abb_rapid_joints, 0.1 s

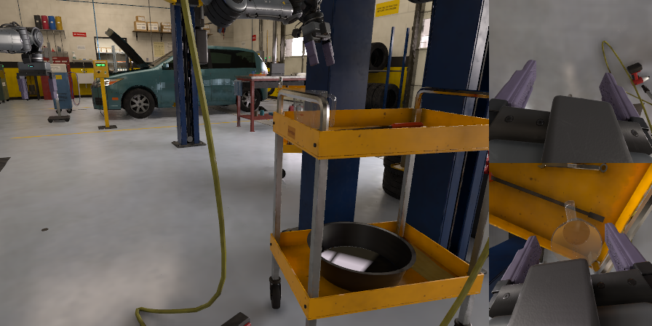R joints 2 39 46 70 35 -102 53, 207 -813 1008, -24 -20 -95, -64 77 0, 94. L joints 2 0 -5 97 -1 -100 6, 446 209 887, 0 0 -100, 0 -100 0, 94. Torso joints 558. Base. Camera -913 -414 982, 95 -12 -27, -12 -99 0
T_ROB_R: MoveAbsJ [1.8,39.4,45.6,69.6,34.8,-102.3,53.2], vmax, fine, tool0;
T_ROB_R: g_MoveTo 94.0;
T_ROB_L: MoveAbsJ [2.5,-0.3,-5.1,97.4,-0.5,-99.9,5.6], vmax, fine, tool0;
T_ROB_L: g_MoveTo 94.0;
Set_torso [558.4];
Set_base [0.0,0.0,0.0];

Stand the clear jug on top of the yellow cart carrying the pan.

Stop;
